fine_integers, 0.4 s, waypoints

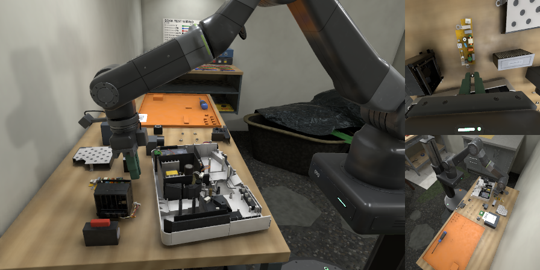R 689 -4 35, -12 1 -99, 0 -100 -1, 8. Camera 566 523 379, -7 -91 -41, -100 6 5
68869,-375,3516,-31294,-29,1955,837

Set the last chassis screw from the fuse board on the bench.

67570,-1848,3281,-31064,-15,4652,806
